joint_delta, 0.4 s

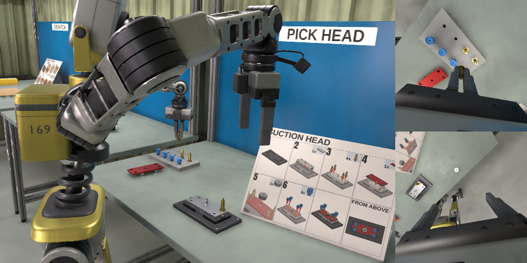R joints 146 56 -123 105 -58 99 -138, 380 -280 376, 0 0 -100, 0 -100 0, 110. L joints 91 92 -99 98 -92 82 -108, 346 514 134, 0 1 -100, 91 -41 -1, 11. Torso joints 482. Base. Camera 133 -929 563, 19 94 -27, 98 -19 3

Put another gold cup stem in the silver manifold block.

L476446521644484501686490 B500500500
